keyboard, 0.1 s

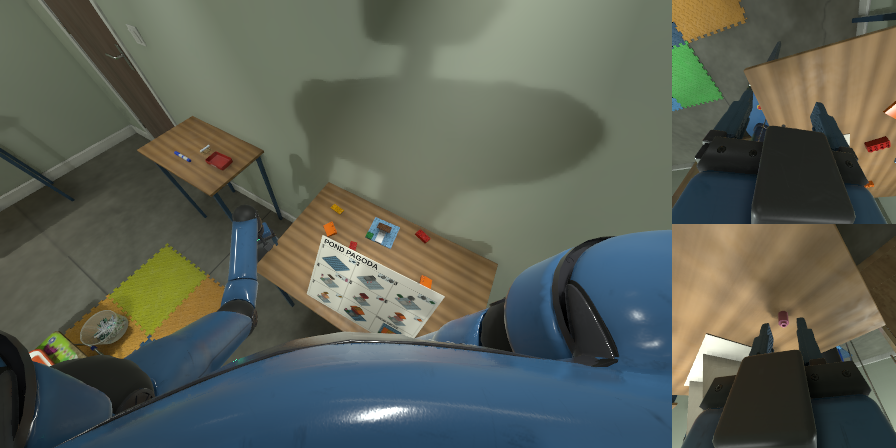R 405 902 77, -29 95 -10, 34 0 -94, 36. L -289 827 402, 0 100 -1, 85 0 53, 84. Base. Camera 1704, 0 85 53, 100 0 0

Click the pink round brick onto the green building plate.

R> a1 f6 x8
